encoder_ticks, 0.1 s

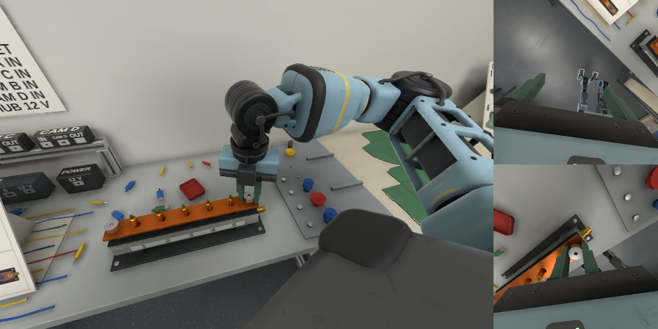R joints 129 58 -91 126 -81 93 -62, 408 -243 104, 0 0 -100, -76 -65 0, 23. L joints 149 58 -82 111 119 -114 61, 399 290 291, 0 0 -100, 0 -100 0, 110. Torso joints 377. Base. Head -40 40. Camera 190 -54 438, 59 -49 -64, -64 -77 0
3516,2707,1016,3484,1126,3105,1339,23,3741,2707,1119,3316,3401,752,2743,110,377,0,0,2048,1594,2503

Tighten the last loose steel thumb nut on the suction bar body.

3516,2708,1017,3484,1127,3106,1644,13,3742,2706,1119,3315,3402,751,2744,110,376,0,0,2048,1595,2503
